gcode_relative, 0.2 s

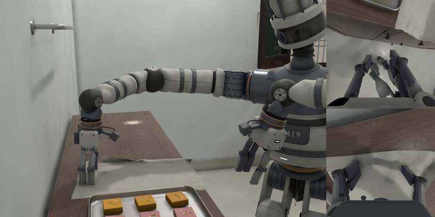R 469 -498 810, 4 -4 -100, -83 -56 -1, 100. L 324 -51 867, 3 -32 -95, -57 -78 25, 45. Camera 1150 228 1238, -81 -54 -23, -55 83 -1

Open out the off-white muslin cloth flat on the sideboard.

T1 G91 G1 X17.1 Y-17.5 Z0.5 A-2.2 B-2.1 C-0.3 S99.7
